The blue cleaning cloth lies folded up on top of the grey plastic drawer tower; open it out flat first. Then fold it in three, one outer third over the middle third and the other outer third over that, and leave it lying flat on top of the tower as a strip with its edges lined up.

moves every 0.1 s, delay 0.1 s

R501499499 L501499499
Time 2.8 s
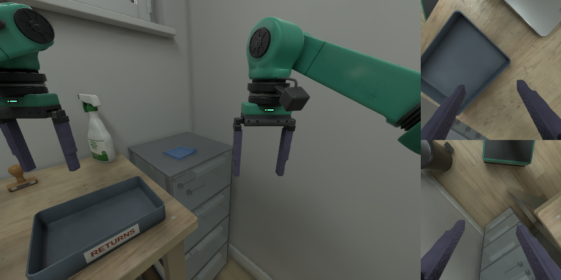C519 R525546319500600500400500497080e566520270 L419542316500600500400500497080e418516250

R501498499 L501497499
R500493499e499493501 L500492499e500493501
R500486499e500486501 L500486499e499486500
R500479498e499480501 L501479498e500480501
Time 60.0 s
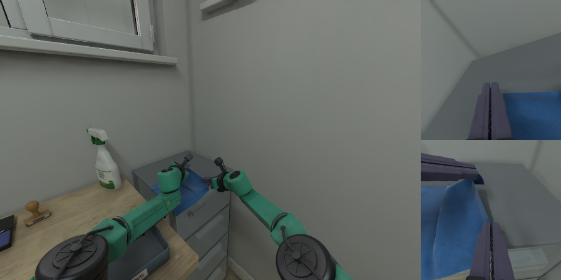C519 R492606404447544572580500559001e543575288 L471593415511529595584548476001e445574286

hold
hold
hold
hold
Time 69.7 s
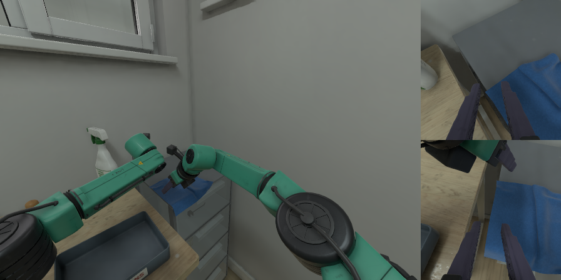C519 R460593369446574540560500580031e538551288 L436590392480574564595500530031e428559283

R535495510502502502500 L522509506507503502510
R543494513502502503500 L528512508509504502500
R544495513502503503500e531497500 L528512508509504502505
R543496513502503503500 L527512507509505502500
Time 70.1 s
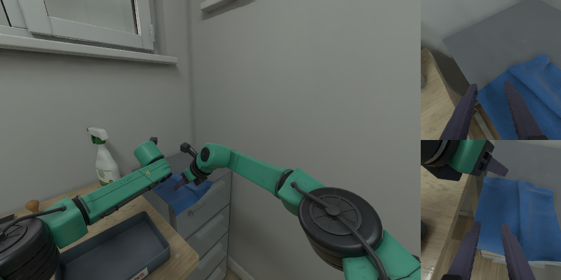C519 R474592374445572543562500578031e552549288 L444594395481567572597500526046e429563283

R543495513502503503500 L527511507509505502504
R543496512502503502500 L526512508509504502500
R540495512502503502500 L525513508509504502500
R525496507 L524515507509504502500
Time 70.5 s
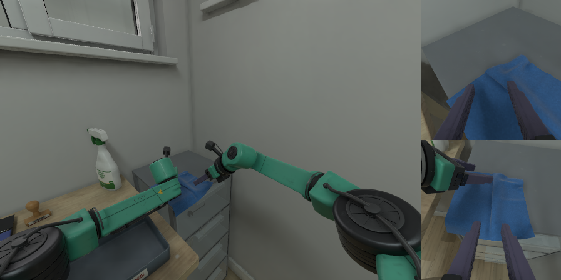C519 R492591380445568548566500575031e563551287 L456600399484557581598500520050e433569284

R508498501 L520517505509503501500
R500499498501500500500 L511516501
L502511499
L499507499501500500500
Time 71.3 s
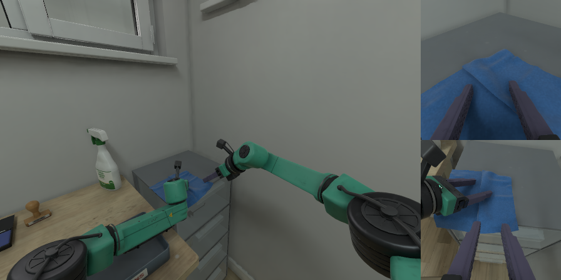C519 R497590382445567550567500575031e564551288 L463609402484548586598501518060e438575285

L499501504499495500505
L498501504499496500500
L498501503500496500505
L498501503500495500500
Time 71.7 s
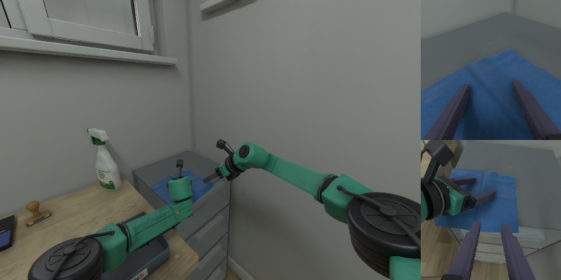C519 R497590382444567550566500575031e564551287 L462609405478548585597500525070e444575286

L498501503499495500500
L497501504
L495502504
L493505503499499500500e525502498
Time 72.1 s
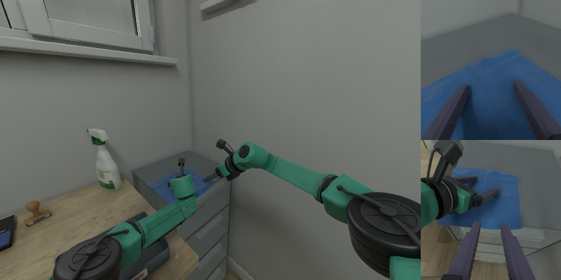C519 R496590382444567550567500575031e564551288 L461609407474548584596500529071e453576287

L492501503e527500496
L494497502500500500500e514500499
R499501501 L496493500500500500494e496497502
L494484496497500499497e484488505
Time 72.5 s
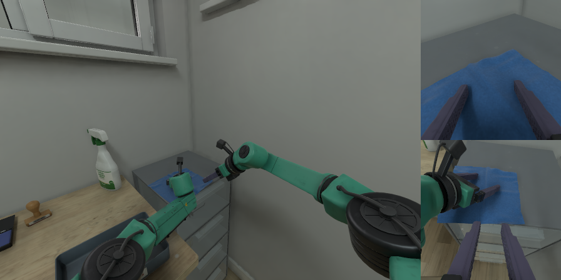C519 R496590382444567550566500575031e564551287 L459609409474548584595500530071e458575286

R496498496 L490474492495499498487e480481505
R483500490499498499500 L481476488493499498500
R467503486499497498503 L473483486492499498481
R458504485499496498500 L468488486492498497500
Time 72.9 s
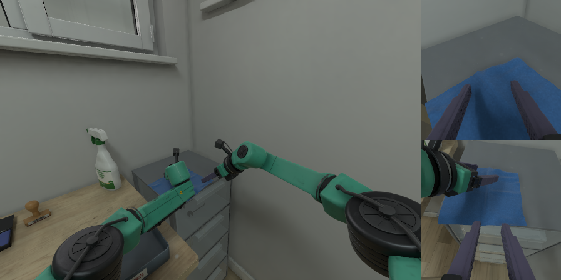C519 R491590380444568548565500576031e560551288 L454600407474555579595500531049e445567287

R457504484499496498500 L467489487492498497491
R459504483498496498495 L469489486492498497500
R460503483498496499500 L470487486492498497490
R460503483499496499500 L470487486492497497500
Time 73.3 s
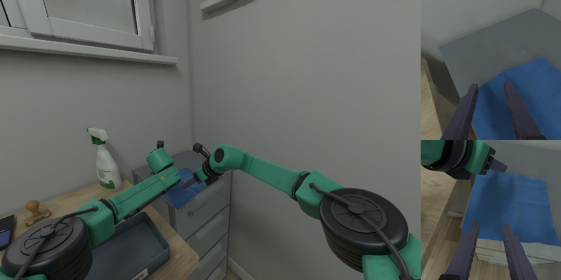C519 R474593373444571543560500580029e550551289 L441595401475565572594500533030e437562286

R462503484499497499500 L472488487493497498500
R477502489 L483493491495499499500
R493500495500499500500
hold
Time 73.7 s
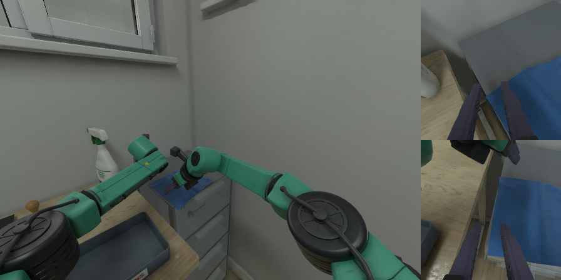C519 R461594368443572540558500582029e543552289 L431592398475572565593500536030e436559286

hold
R501499499
hold
hold
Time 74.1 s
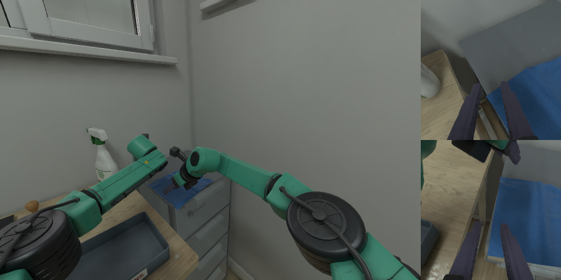C519 R461594368443572539557500582029e542552288 L431592398475572565593500536030e436559285

L500500497
hold
L500499497
hold
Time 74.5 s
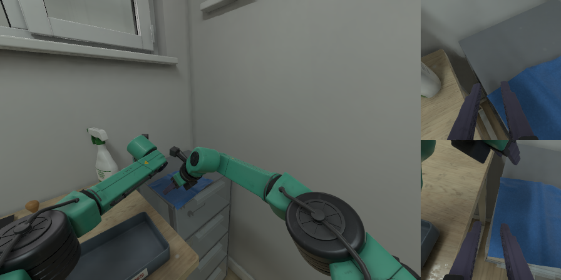C519 R461594368443572540557500582029e542552288 L431592398475572565593500536030e436559285

hold
R502512500 L502514496
R503525502500501500500 L503529495500499500500
R502530503 L503535496
R502528503 L503532496
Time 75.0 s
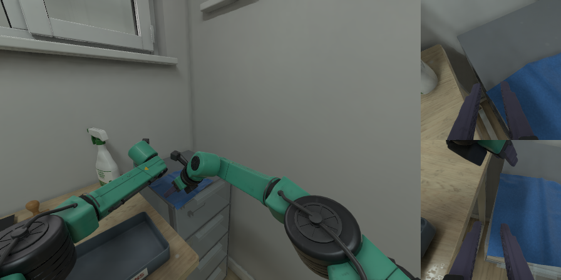C519 R461601370443572540558500582029e541557289 L432600397474572565593500537030e433564285

R502520500 L502523496
R502511499501501500500 L502513497
R502506498 L501505497
R502504498500500500494 L501503498500500500494
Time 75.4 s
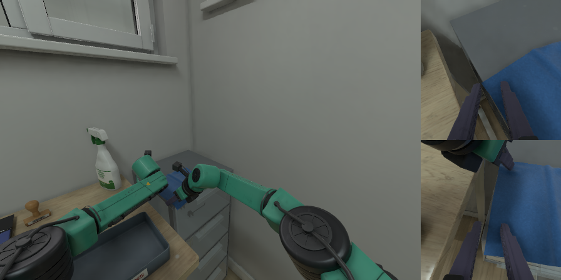C519 R462609370443572541558500581029e541560289 L432609396474572565593500537030e432567284

R502502499 L502502499
R503502501500500499488 L503502500500500500487
R503502502 L505502500
R503502502499500500491 L504501500500500500491
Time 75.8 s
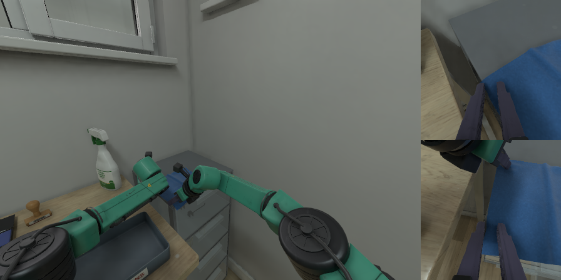C519 R462609372443572541558499581017e541561290 L433609397474571565593500537017e433568285

R503502502499500500491 L504501500499500500492
R503502501500500500497 L504501500499500500497
R503502502 L505502501
R503502502499500499505 L505502501
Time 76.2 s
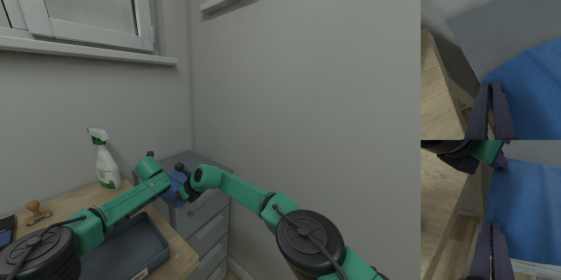C519 R463609373443571541558500581002e540562290 L434609398474572565593500537002e436568286

L503502500500500500505
hold
R501502499500500500500
R501502499500500500495 L501502499499500500495
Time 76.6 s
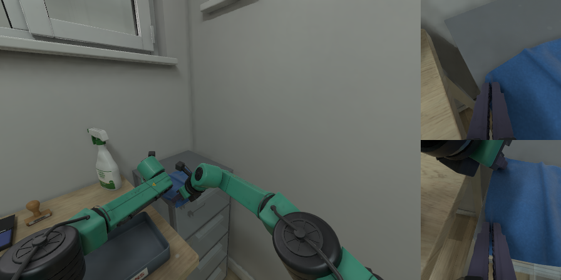C519 R463609374443572541558500581004e539563290 L435609398474571565593500537004e436568286

hold
hold
hold
L500501498
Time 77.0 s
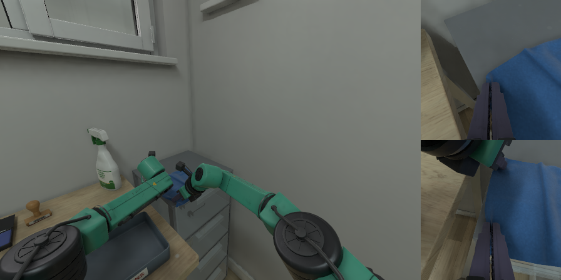C519 R463609374443571541558500581002e539563290 L435609398474572565593500537002e437568286

R501498499 L501498499
R502494499 L501494500
R502488500 L502488500
R503485499 L503485499
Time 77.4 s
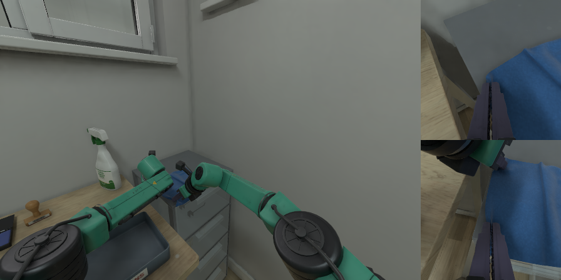C519 R464608373444572540558500581002e539562289 L435608398474572564593500537002e438567286

R502489498 L502489498
hold
hold
hold
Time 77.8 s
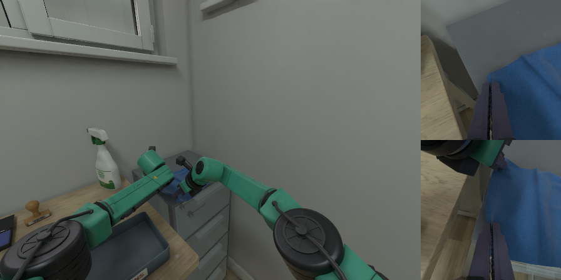C519 R464605374444572540558500581002e539561289 L436605399474572564593500537002e439566286

hold
hold
L501498497
hold
hold
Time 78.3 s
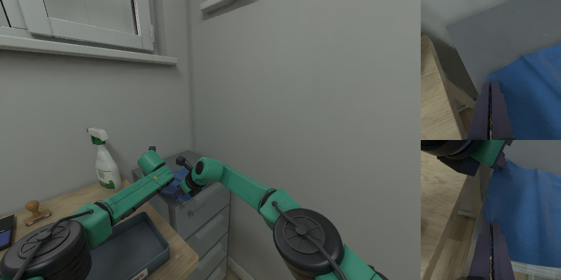C519 R464605374444572540558500581002e539561289 L436605399474572564593500537002e439566286

hold
R501499489 L501500489e483497496
R500499479e523479501 L500500481
R497498475e517481501 L495500477
R494499477499500499500e506487499 L491499479499501499500
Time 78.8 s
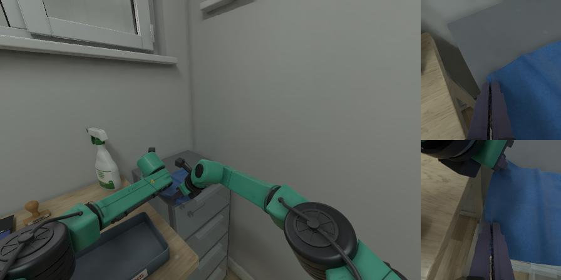C519 R464605369444572541559499581002e546554289 L436605394474572565593501537002e428565283

R490499481498500498500 L488500482498502499500
R487501483498500498500 L487500484497501499500
R485500484499500498500 L486499485497501499500
R486499484499500498500 L485498486
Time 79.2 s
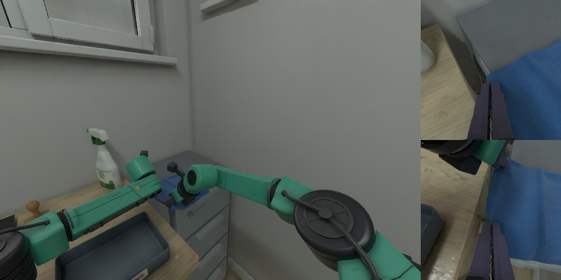C519 R459605361445574540559500581002e544550288 L431605387476574563594500535002e418564278

R486499485 L486498487498501500500
R487499487499499499500 L488499488498501500500
R489499489499500499500 L490499490498501499500
R491499490499500499500 L491500491
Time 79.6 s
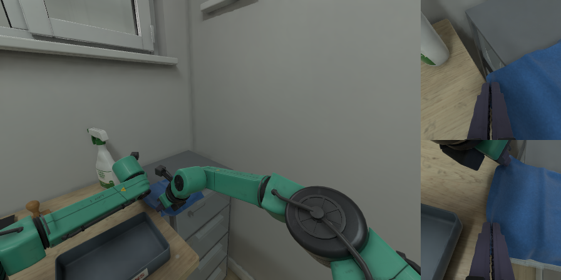C519 R453605356447576538558500581002e540548287 L425605382477575562594501534002e413564274

R495499493499500499500 L495499494
hold
hold
hold
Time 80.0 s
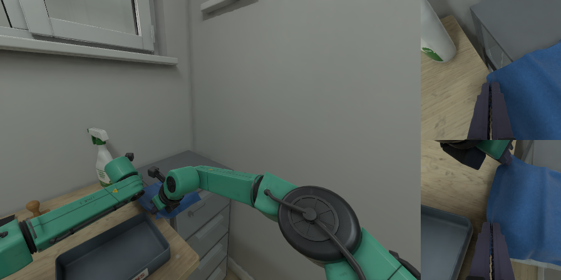C519 R450605354448577537558500581002e538548287 L423605380478576561594500533002e412564273

hold
hold
L500499500
hold
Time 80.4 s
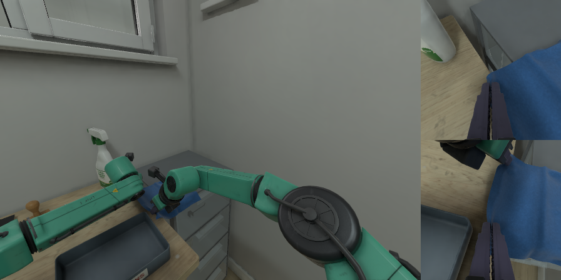C519 R450605354448577537558500581002e538548287 L423605381478576561594500534002e412564274

hold
hold
hold
R504491502501500501500 L505490502501500501500
R508483506 L509482506502500501500
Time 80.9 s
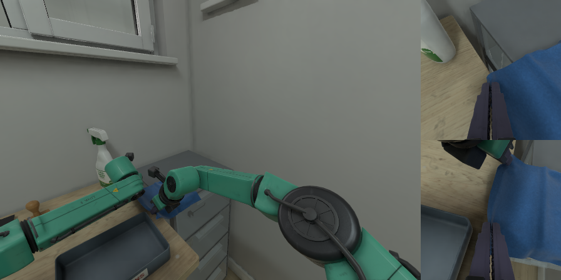C519 R450605354448577537558500581002e539547287 L423605381478576561594500534002e412564274

R513480509501500501500 L513480510503500501500
R515483512501501502500 L515484512504500501500
R516489515501501502500 L516488515504500502500
R517495516501501502500 L517494516504500502500
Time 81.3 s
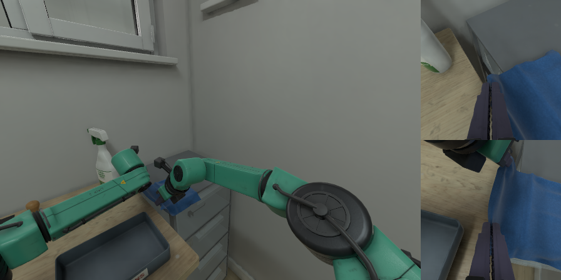C519 R455598359446575539559500581002e542547287 L428598386477573564594500534002e418562278

R517501516 L517501516504500501500
R517507515502500502500 L517507516504500501500
R515512514 L515512514504501501500
R513517511501501501500 L512516511503501501500
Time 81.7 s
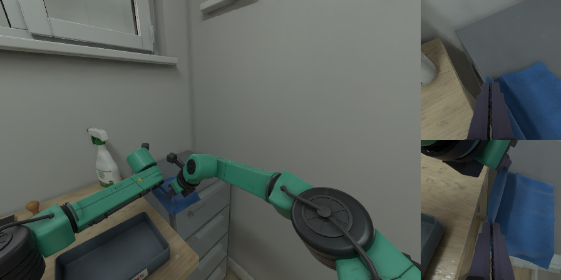C519 R462600367445573541559500581002e545552289 L435600394476570568594500534002e427564283

R508519507 L508519507502500501500
R505518503501500500514 L505518504501500500514
R503510500501500500511 L503511501500500500511
R502502499
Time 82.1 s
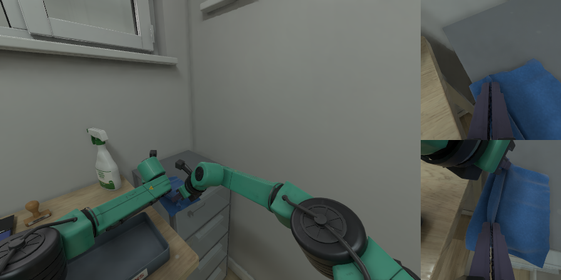C519 R465608370444572541559500580002e546557289 L438607397476568569594500533005e431568284

hold
R501499498
L500499498
hold
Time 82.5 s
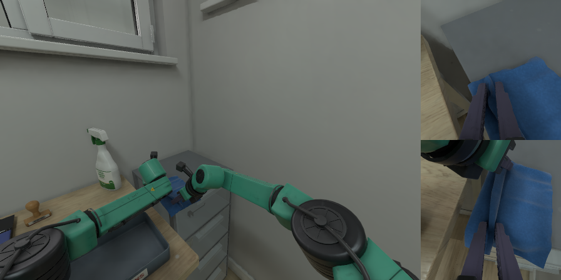C519 R465608370444572542560500580013e546557289 L438608397475568569594500533013e431568284

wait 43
R501499499500500500513 L501499499500500500512
R504499502 L504499502
R507499505500500500523 L507499505501500500523
R509498507 L509497506503500501500
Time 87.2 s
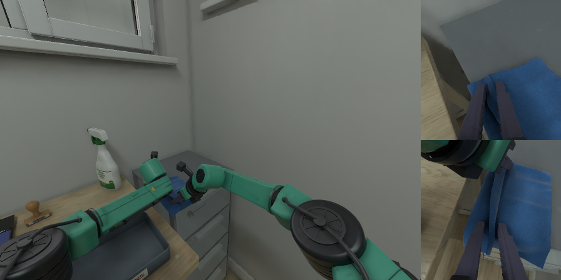C519 R466608371444572542560500580035e545558290 L439608398476568569594500533035e434568285

R509495506 L508494505504500502500
R506484504 L506483503504500501500
R504475502 L504474501503501501500
R507479505502500503500 L509479504504505501500
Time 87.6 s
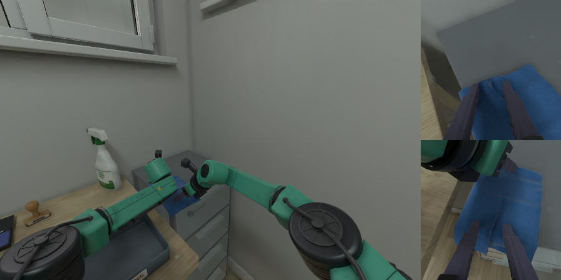C519 R469603374444572542560500580036e544557289 L442603401475564572594500533036e436566285

R511489511504501506496 L515488509507510501497
R514495515505502507500 L518494512508512501507
R514495515506501507495 L518495513508513501505
R513494514506501507500 L517494512509513501500
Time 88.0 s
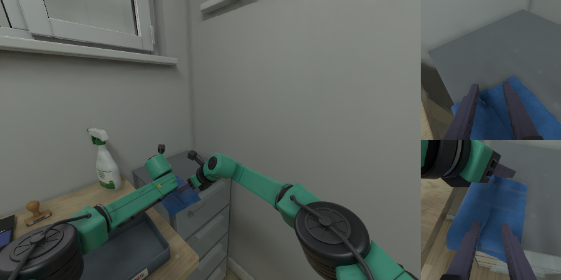C519 R473599380440565546561500579031e549559290 L448599406484557581598499520033e436567285

R513493514506501507500 L517493511509513501500
R513494514505501507500 L517494511509513501500
R513494514505501506500 L517495511508513501500
R508496508503501504500 L511496506505508501500
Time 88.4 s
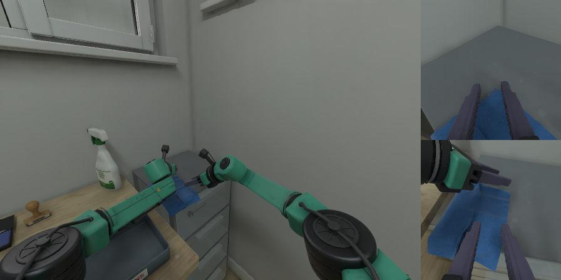C519 R479597387434555552562500579031e551565290 L455596412500546589600500500031e438569286

R503498501501501501503 L504498500502503500503
hold
R500499497501500500500
R500499498501500500495 L500499497500500500496
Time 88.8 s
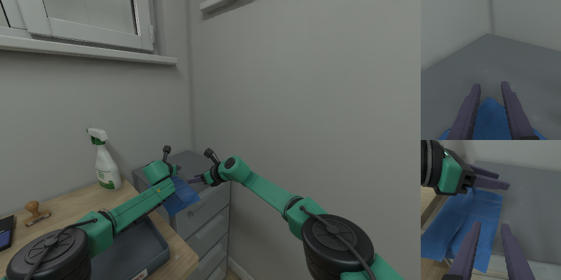C519 R480596388433553553562500578034e551565290 L457596413504544590600500495034e438570286

hold
hold
hold
hold
R501499497
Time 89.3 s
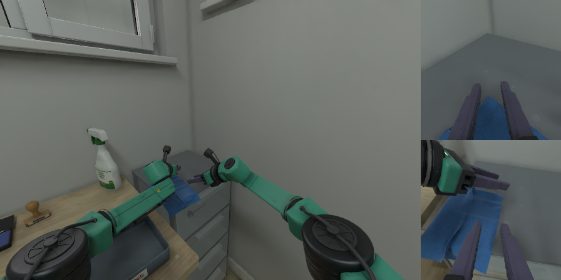C519 R480596388433552553562499578029e551565290 L457596413504544590600500495030e438570286

hold
L500499496
hold
hold
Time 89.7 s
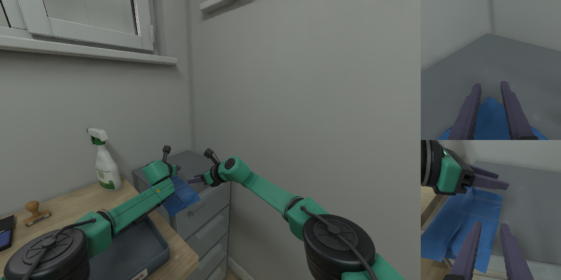C519 R480596388434552553562499578029e551565290 L457596412504544590600500495030e438570286

hold
hold
R501509498499502500500 L503509498500496500504
R501519499498504499500 L505520498500493500503
R500524500498505498500 L506525499500492500500
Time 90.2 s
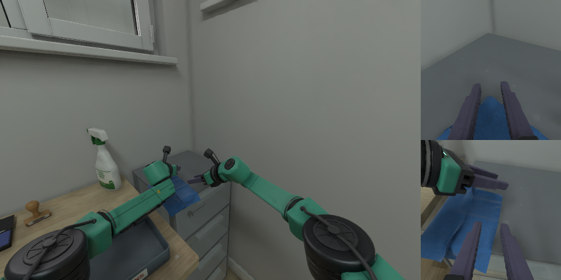C519 R480599388435553554564500577029e551567290 L458599413501544590600500499033e441572286

R501523500499504498500 L505524499500492500500
R500518498499503498500 L503517497500495500500
R501510498 L501510496
R500505497 L499505496
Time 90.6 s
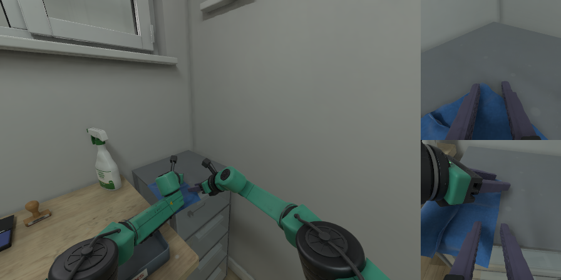C519 R479608389439556556568500574029e548569289 L459608413493545589600500508033e450577286

R500503497500500500494 L500502496500500500493
R500502496 L498502496
R499501496500500500488 L497502497500500500490
R498501496 L495502497500500500490
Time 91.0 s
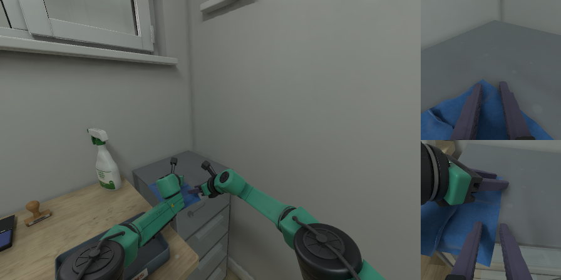C519 R479609389439556556568500573017e549570290 L458609413493544590600500508017e452577286

R497501496500500500492 L495502497499500500493
R497501495500500500492 L494502497
R498501496500500500497 L494502497499500500497
R497501496 L493502497
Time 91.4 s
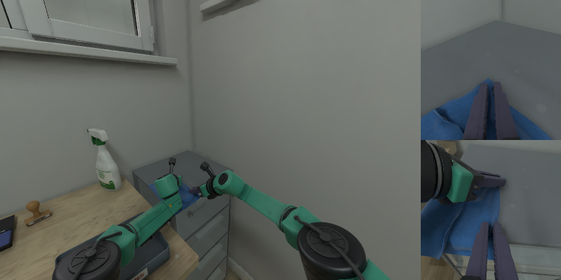C519 R478609388439555557568500573002e550569290 L457609413493544589600501508003e449577286

R497501495499499499505 L494502497499500500505
L494502497
hold
L497502498500499500497
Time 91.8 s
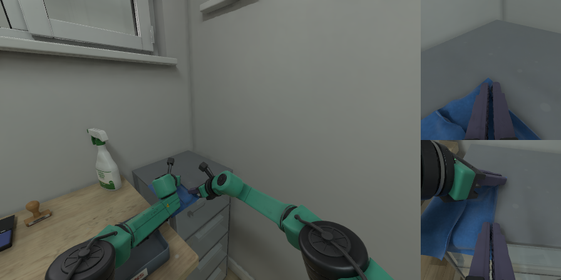C519 R477609387439556556568500574005e550569290 L456609413493544589600501507005e447577286

R500501498500500500495
hold
hold
hold
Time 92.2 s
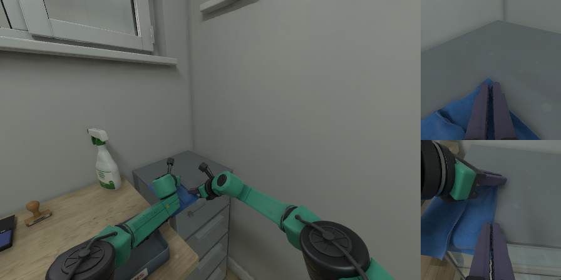C519 R477609387439555557568500574002e551569290 L456609413493544590600501508002e448577286

hold
R501498499 L498499497
R501495499 L498496498
R501492499 L499492499
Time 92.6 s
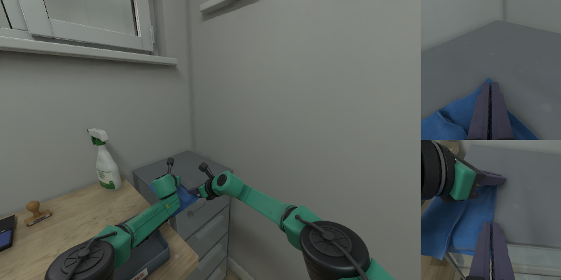C519 R477609387439555556568500574002e551568290 L456609413493544589600501508002e447577286

R502490499 L500489498
R502492498 L500492497500500500500
L499496497
hold
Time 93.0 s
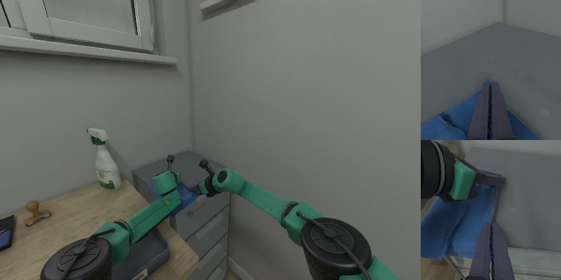C519 R478606387439555556568500574002e551567290 L456606413493545589600500508002e447575286

hold
hold
hold
R504495501500501500500 L500494498503502500500
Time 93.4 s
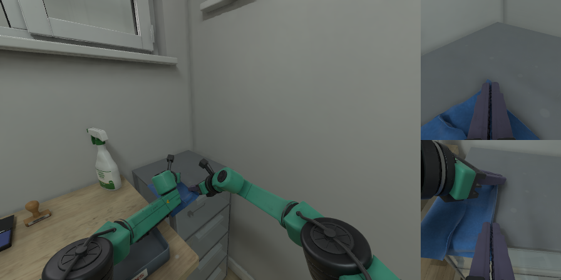C519 R478606387439555556568500574002e551567290 L456606413493545589600500508002e447575286

R506490504500502500500 L501489500505503500500
R506486506500502500500 L500486502505503500500
R504485506501503501500 L499484502505503501500
R501485505502503502500 L496484501506503501500
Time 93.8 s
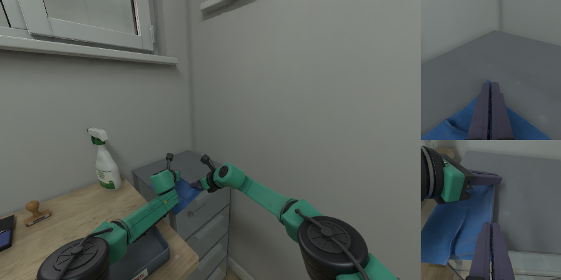C519 R479601390440555558570500572002e549566290 L456601415497539592600500503002e445575286

R498485504502502502500 L492484500506502500500
R493485502502501501500 L489485499504501500500
R490487500502501501500 L486486499503500500500
R489490499502501502500 L486488498503500500500
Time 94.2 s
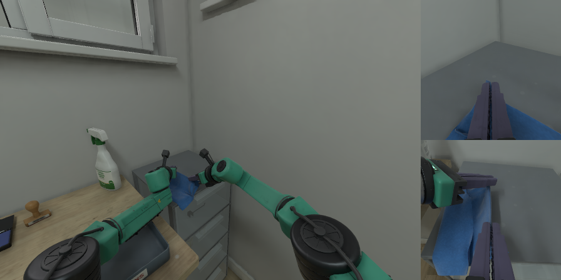C519 R477596392440552561571500570002e545565290 L453596416499533594600500501002e441574286

R490492498 L487491498503499500500
R494495497501500501500 L492495498
hold
hold
